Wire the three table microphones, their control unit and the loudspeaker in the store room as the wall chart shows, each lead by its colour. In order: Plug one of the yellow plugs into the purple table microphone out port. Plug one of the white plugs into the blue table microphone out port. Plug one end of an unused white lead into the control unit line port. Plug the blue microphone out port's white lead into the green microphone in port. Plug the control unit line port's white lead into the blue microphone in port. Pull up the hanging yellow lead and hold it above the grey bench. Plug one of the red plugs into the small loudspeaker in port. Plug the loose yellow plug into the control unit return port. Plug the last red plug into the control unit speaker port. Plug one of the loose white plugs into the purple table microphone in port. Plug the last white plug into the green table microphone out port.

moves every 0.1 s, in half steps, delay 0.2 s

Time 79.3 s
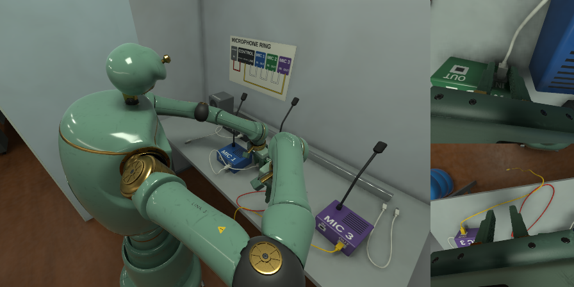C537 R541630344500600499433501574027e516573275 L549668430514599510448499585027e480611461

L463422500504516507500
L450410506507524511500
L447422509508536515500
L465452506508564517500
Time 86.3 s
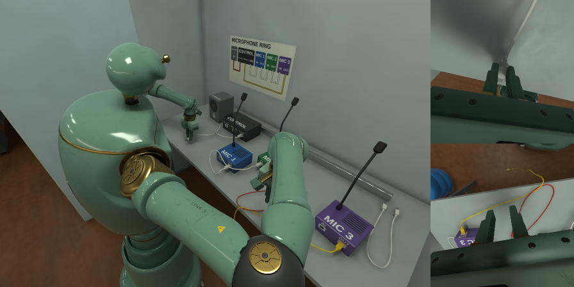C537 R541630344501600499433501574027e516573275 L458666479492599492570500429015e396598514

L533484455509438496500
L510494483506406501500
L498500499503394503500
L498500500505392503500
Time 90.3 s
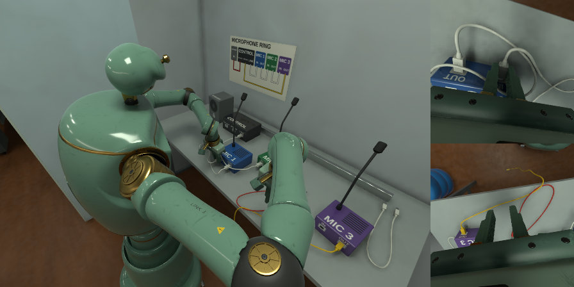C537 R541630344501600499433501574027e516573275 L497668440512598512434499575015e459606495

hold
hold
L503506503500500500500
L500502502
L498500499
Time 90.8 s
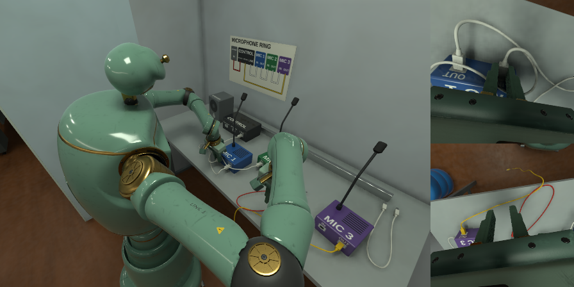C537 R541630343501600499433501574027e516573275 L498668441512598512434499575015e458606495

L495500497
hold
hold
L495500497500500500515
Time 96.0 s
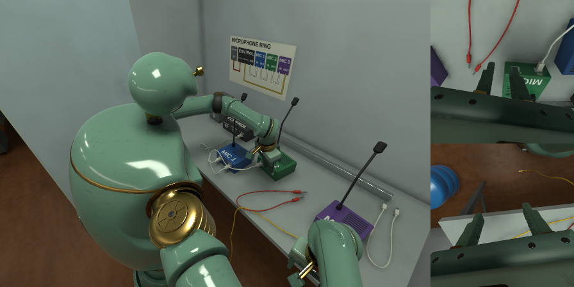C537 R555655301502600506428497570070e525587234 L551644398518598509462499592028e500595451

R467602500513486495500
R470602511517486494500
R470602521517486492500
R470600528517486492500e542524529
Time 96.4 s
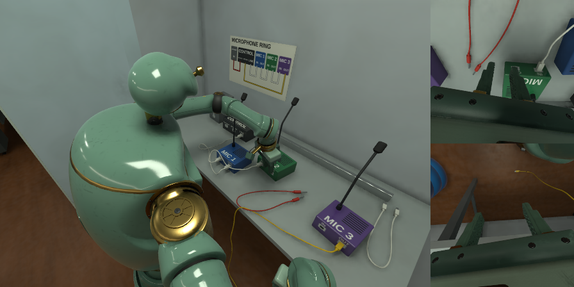C537 R548677299504599516422493562070e519591230 L551644398518598509462499592028e500595451

R468596536517484492500e542540531
R465594543517486492500e544554539
R462588550516486490500
R458586555516486490500
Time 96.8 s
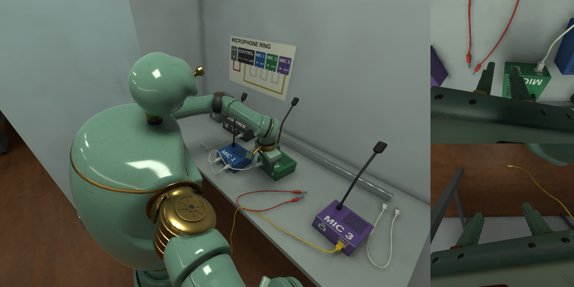C537 R541699305507596528415491551070e527596236 L552644398518598509462499592028e500595451

R455582560518486490500
R454578564518486490500
R453572571518486490500
R454570575516486490500
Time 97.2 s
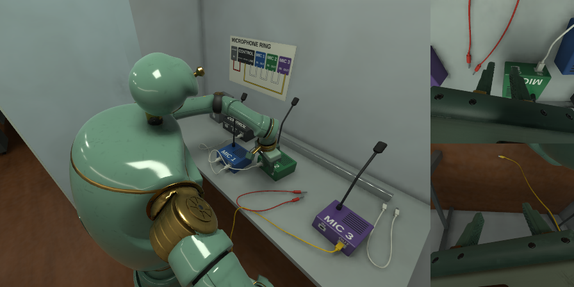C537 R532718316509591540409492540070e533612245 L552644398518598509462499592028e500595451

R455568578516488490500
R458564584514492489500
R463560589510494489500
R468558592510494491500
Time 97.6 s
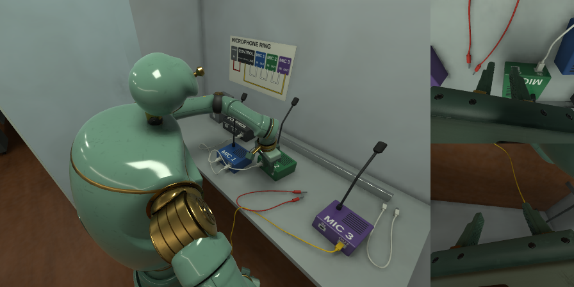C537 R522733332511585551405494529070e528631254 L551644398518598509462499592028e500595451

R471558595509494494500e465568578
R473554595507496494500e467562586
R476548588505496495500
R480540571503498497500
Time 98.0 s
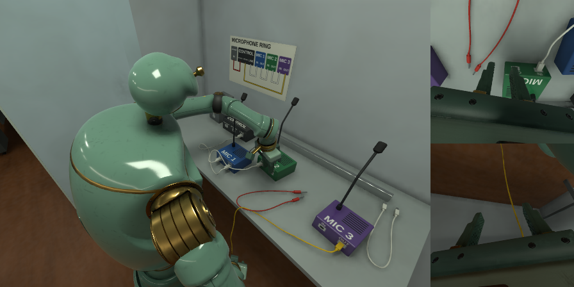C537 R515746351512581558403498524070e520648268 L551644398518598509462499592028e500595451

R489522542
hold
hold
hold
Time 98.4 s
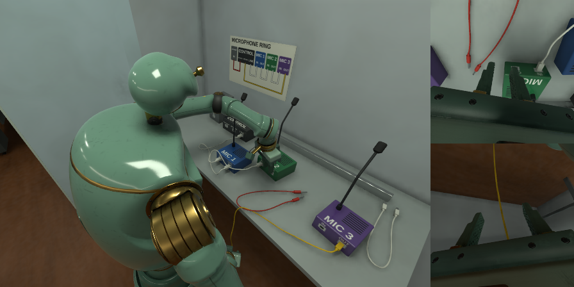C537 R511753364513579560403499523070e513657282 L551644398518598509462499592028e500595451

hold
hold
hold
R500500502
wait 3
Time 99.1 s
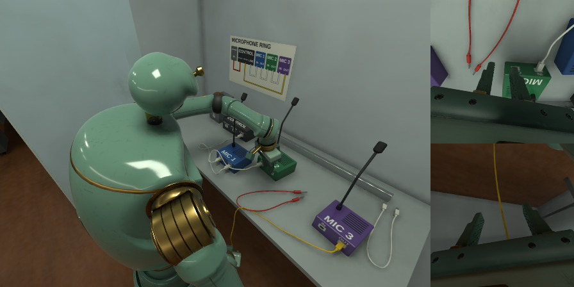C537 R511753364513579560403499523070e513657282 L551644398518598509462499592028e500595451

R506514515500500498496
R511530530
R511536538500500500496
R513536538
R513536538
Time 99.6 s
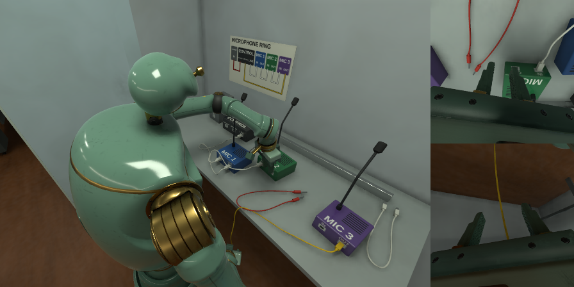C537 R513757367514579560403500523066e512659287 L551644398518598509462499592028e500595451

R510534535500500498500
R505522519
hold
R501500498500500500503
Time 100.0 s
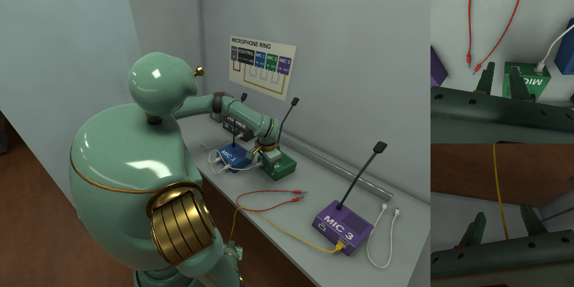C537 R515765375514579560403500522062e504663301 L551644398518598509462499592028e500595451

R500498500500500500496
R498498500500500500496
R498500500500500500496
hold
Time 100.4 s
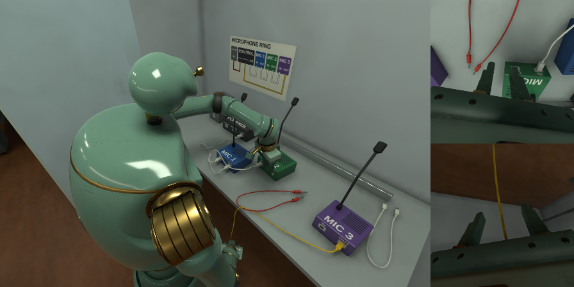C537 R515766376514579560403500522059e503663302 L551644398518598509462499592028e500595451

R500498500500500500496
R500498500
R500500500500500500496
hold
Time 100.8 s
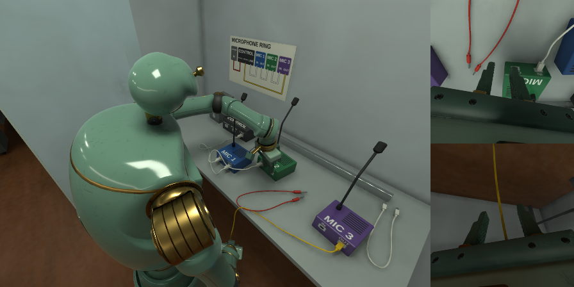C537 R515766376514579560403500522051e503663302 L551644398518598509462499592028e500595451

R500498500500500500496
hold
R500500500500500500496
hold
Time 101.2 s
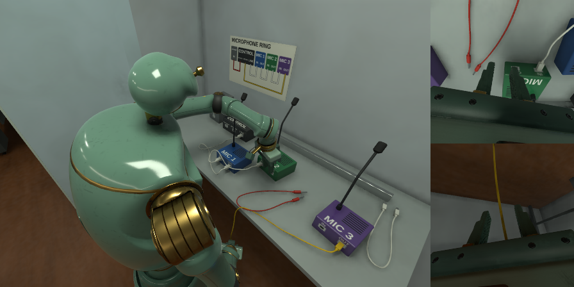C537 R515766376514579560403500522043e503663302 L551644398518598509462499592028e500595451

R500500500500500500496
hold
R500498500500500500496
hold
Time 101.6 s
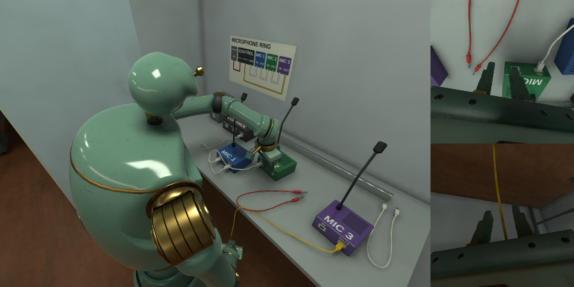C537 R515766376514579560403500522035e503663303 L551644398518598509462499592028e500595451

R500498500500500500496
R500500500
R500500498500500498496
hold
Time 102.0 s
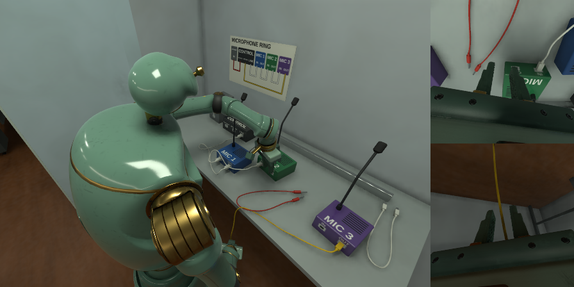C537 R515765376513579560403500522027e503663302 L551644398518598509462499592028e500595451

R500498500500500500496
R500500500
R500500500500500500496
hold
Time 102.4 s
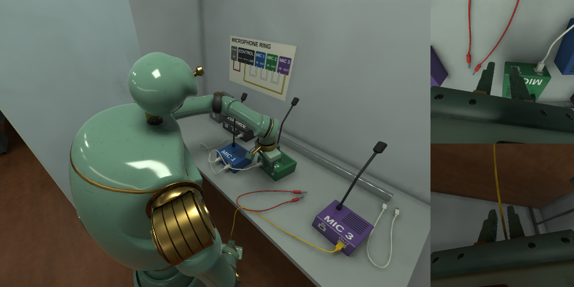C537 R515766376514579560403500522019e503663302 L551644398518598509462499592028e500595451

R498498500500500500496
hold
R500500500500500500497
hold
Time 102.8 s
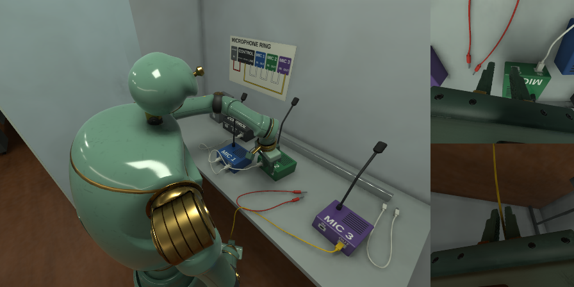C537 R515766376514579560403500522011e503663302 L551644398518598509462499592028e500595451

R500500500500500500497
hold
hold
hold
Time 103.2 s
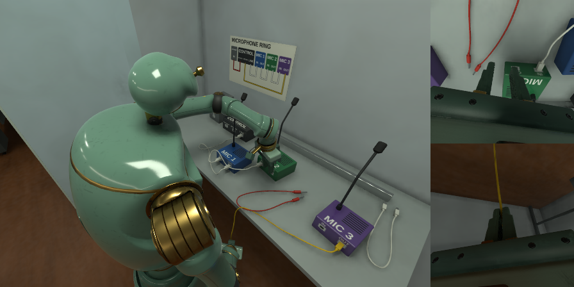C537 R515766376514579560403500522004e503663303 L551644398518598509462499592028e500595451

L505502497
R500498500500500500505 L533520484503500493500
L562538469505500486500
L577544459507502484500
L580542456506502482500
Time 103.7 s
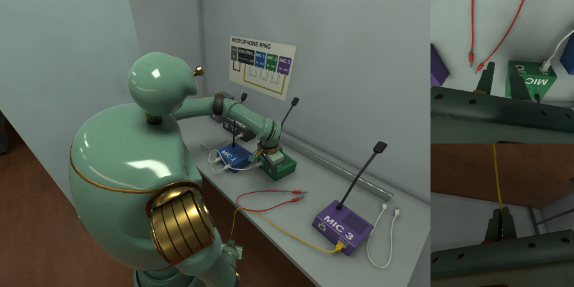C537 R515766376514579560403500522004e503663302 L554645397520597510462499592028e501596449

L581546458506502482500
L575550460506502482500
L560554467505500485500
L542550478504500489500
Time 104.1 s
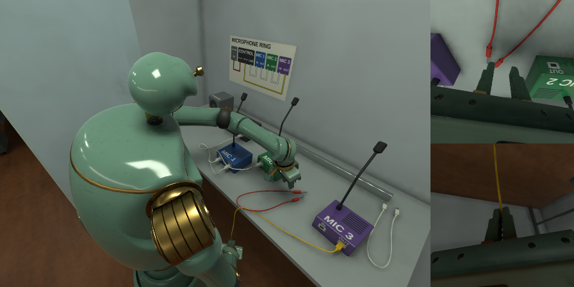C537 R515766376514579560403500522004e503663302 L574657387532594515462498593028e506604433

L522530489
L507510496499502496500
hold
L498500500500500498500
